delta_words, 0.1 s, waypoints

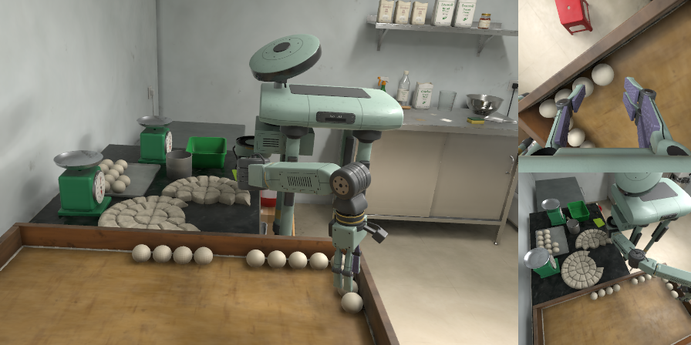R 250 603 905, 12 99 1, -55 8 -83, 63. Base. Camera 717, 2 36 93, 100 -6 0

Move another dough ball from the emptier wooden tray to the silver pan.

R down 7 near 4 tipaway 0 B500500500
